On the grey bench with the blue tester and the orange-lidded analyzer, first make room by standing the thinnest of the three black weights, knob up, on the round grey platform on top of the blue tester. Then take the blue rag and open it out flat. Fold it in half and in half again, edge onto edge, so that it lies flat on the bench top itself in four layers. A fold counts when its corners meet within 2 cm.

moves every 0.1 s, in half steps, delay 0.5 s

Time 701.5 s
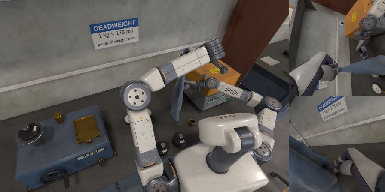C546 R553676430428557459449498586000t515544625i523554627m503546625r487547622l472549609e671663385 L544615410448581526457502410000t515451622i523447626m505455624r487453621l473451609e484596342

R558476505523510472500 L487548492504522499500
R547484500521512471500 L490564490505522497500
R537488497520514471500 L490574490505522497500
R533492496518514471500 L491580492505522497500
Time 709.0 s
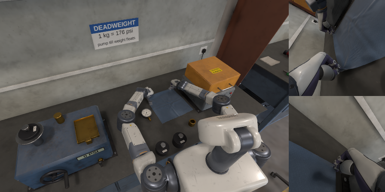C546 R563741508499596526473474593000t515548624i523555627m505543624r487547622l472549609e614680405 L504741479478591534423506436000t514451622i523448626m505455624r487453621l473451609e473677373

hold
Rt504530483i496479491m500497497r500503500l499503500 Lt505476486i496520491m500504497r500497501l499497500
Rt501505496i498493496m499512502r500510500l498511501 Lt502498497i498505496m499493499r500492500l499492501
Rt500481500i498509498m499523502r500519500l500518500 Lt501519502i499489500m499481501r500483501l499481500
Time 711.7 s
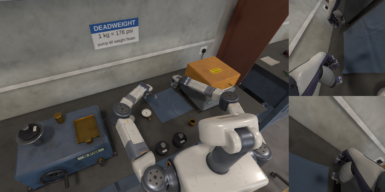C546 R565726502496596526472474592030t515524625i521569625m504569625r488570621l473572609e628671405 L504726469481596518453507412031t515476624i521431625m504430625r487430622l472428609e465657370

R529486432484496497500 L539486444494452487500
R526484434484496497500 L538486446494452487500
R528484434484496497500 L540484446494452487500e523478506
R528484434486496497500 L538484446495452485500e523480506
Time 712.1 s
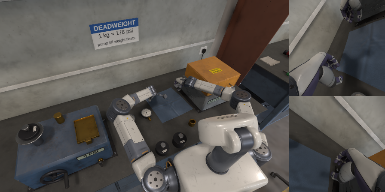C546 R570723488497599517470483594030t515524625i521569625m504569625r488570621l473572609e641666402 L512723458486599510485508401031t515476624i521431625m504430625r487430622l472428609e465648369

R525486442486498497500 L533488451496458487500e523482506
R518490455490498498500 L525490462496468491500
R509492475494498499500 L514494478497482495500
L506500491498492498500
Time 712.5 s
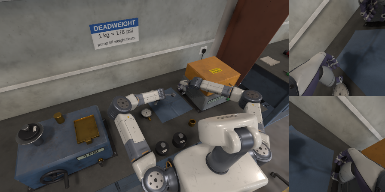C546 R576720474499600507467493594030t515524625i521569625m504569625r488570621l473572609e651663398 L520720447493600503518505402031t515476624i521431625m504430625r487430622l472428609e468645369

R498500498
hold
hold
R497516514498502498500 L498514512498500500500
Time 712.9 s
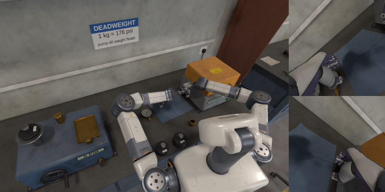C546 R580718464500600501466499594030t515524625i521569625m504569625r488570621l473572609e658661395 L526718439500600501541501409031t515476624i521431625m504430625r487430622l472428609e471642370

R493532529498504498500e473508515 L495532526498498500500
R487556548498508500500e457514523 L492554543498496500500
R485568560498510500500 L490566555498494500500
R485576562498510500500 L492574555498492500500
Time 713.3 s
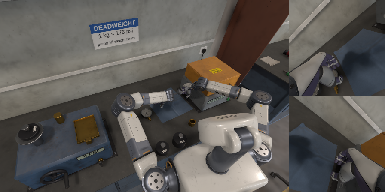C546 R580717464500600500466500594030t515524625i521569625m504569625r488570621l473572609e658661395 L526718438500600501542500409031t515476624i521431625m504430625r487430622l472428609e471642370

R486572554500508500500 L493572550500494498500
R492562533 L495564530e524544515
R498550512 L498550512
R500534500 L500532500
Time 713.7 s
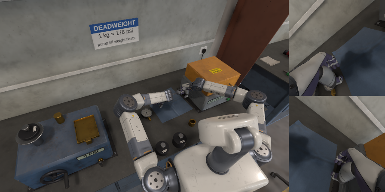C546 R578727472500600498470502595030t515524625i521569625m504569625r488570621l473572609e650664399 L525727446500600499544499410031t515476624i521431625m504430625r487430622l472428609e475649373

R502524498 L500524498e500526502
R500514500 L500514500e498524502
R500510502 L500510502e494522499
L500510500e496516499
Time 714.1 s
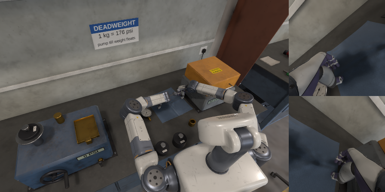C546 R576739480500600498473502596030t515524625i521569625m504569625r488570621l473572609e642671402 L524740453501600498546498411031t515476624i521431625m504430625r487430622l472428609e480658376

R500506500 Li500499501
hold
Li500498501
Lm499499501
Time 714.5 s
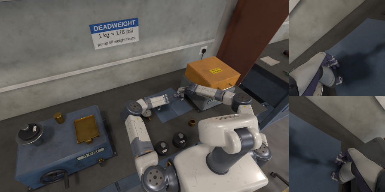C546 R576743479500600499473501596030t515524625i521569625m504569625r488570621l473572609e641673402 L524743452501600499546499411030t515476624i521432625m504431625r487430622l472428609e479663376

Rt500506500i500496501m500496501r500495500l500495500 Lt500495500i500504501m500504501r500505500l500505500
Ri500496500m500496500 Li500504500
Ri500495500m500495500l500495500 Lt500495500i500505500m500505500r500506500l500505500
Rt500505500i500494500m500495500r500495500l500495500 L500510498t500495500i500507500m500506500r500506500l500505500
Rt500505500m500495500r500495500l500495500 Lt500496500i500505500m500505500r500505500l500505500
Rt500505500i500495500m500495500 Lt500496500i500505500m500505500r500506500l500505500
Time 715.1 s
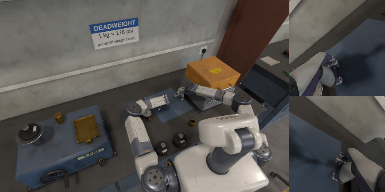C546 R576743479500600499473501596028t515525625i521569625m504568625r488569621l472571609e641673402 L524743453501600500546500411028t515475624i521433625m504432625r487431622l472429609e479663376

Rt500505500i500494500m500495500r500495500l500496500 Lt500495500i500506500m500505500r500506500l500505500
Rt500505500i500494500m500495500r500495500l500496500 Lt500495500m500505500r500506500l500505500
Rt500505500i500495500m500495500r500495500l500496500 Lt500495500i500505500m500505500r500506500l501505500
Rt500505500i500494500m500495500r500495500l500496500 Lt500495500i500505500m500505500r500506500l501505500
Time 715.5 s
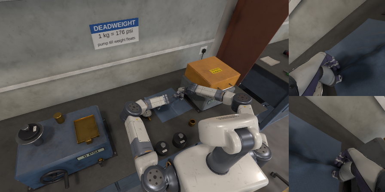C546 R576743479500600499473501596017t515531625i521563626m504563625r488563622l472565609e641673402 L524743453501600500546500411017t515470624i521439626m504438625r487438622l472435609e479663376

Rt500506500i500494500m500495500r500495500l500496500 Lt500495500i500505500m500505500r500506500l500505500
Rt500507500i500494499m500495500r500495500l500495500 Lt500494500i500506499m500505500r500506500l500505500
Rt500508499i500494498m500494500r500495500l500495500 Lt500492500m500505500l500505500
Rt500505498m500499499r500495500l500494500 Lt500490497i499506498m500502499l500505500
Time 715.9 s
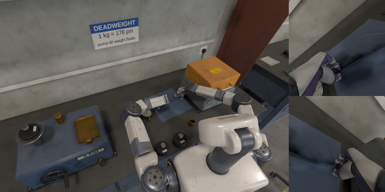C546 R576743479500600499473501596004t515537625i521556626m504556625r488557622l472560609e641673402 L524743453501600500546499411005t515465625i521446625m504444625r487445622l472441609e479663376

Rt502520492i499487495m501495497 Lt502475489i498513494m501506496
Rt504537484i498480491m501490495 Lt505461480i497521490m501511494
Rt506547477i497475488m501487494 Lt505458476i498524488m501512494
R502508502 Lt506464479
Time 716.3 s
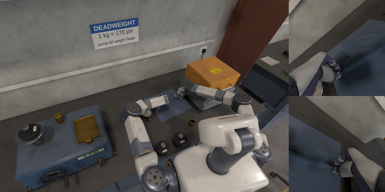C546 R576742479500600499473501596000t515539626i521553626m504551626r488551622l472554609e641673402 L524742452501600500546499411000t515462626i521449626m504449626r487452622l472447609e479663376

Rt506544476
Li497521489
R500510500498500500500
hold
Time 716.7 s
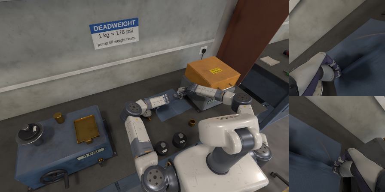C546 R576742479500600499473501596000t514540626i521551626m503550625r488547622l472549609e641673402 L524743452501600499546499411000t514454623i520451625m504452624r487453622l472451609e479664376

hold
hold
hold
hold
hold
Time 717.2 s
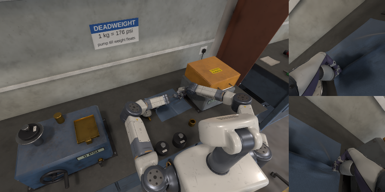C546 R576742479500600499474501596000t517541626i522551626m508551627r488547622l472549609e641673402 L524743452501600499546499411000t513452623i521453625m503453624r487453622l472451609e479664376

hold
R500498498 L498496498
R501484494 L499482494
R502462490 L500460490498502500500
R503444482500498500500 L501442484
R508432469500496500500 L507432473500504500500e481454490
R514432456498494500500 L513434462498504500500e482452489
R521434443494492499500 L520436449496504499500e482450487
R527440430492492497500 L524438437494502497500t502505502i500497501m501497501r500496500l500496500e481454484
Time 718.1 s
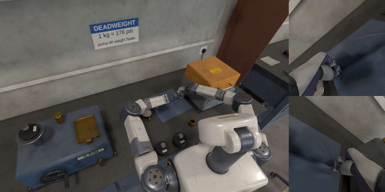C546 R576739479501600498473502596000t517541626i522551626m508551627r488547622l472549609e643671401 L524740451501600498546498411000t513452623i521453625m503452625r487453622l472451609e478661376

R530440424494492497500e559462468 L527440432494502497500e479456482
R531440420494490499500 L527440428492504497500i499499500e483458483
R531444420492490499500 L530446426492504499500t501495498i499505498m500501499e487458483
R534452417491492496500 L530452424491502496500m500501499
